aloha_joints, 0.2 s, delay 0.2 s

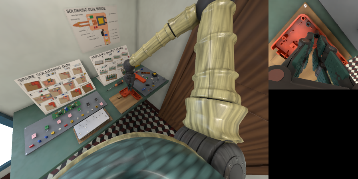R joints 134 35 23 118 -67 -45 -83, 647 -259 869, -1 0 -100, -71 -70 1, 9. Torso joints 606. Base. Head -27 47. Camera 122 -36 1454, 61 -30 -73, -45 -89 0
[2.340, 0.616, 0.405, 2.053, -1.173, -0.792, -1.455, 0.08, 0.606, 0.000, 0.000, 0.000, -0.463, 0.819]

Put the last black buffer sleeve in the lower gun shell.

[2.318, 0.606, 0.396, 2.049, -1.190, -0.767, -1.443, 0.06, 0.606, 0.000, 0.000, 0.000, -0.460, 0.818]
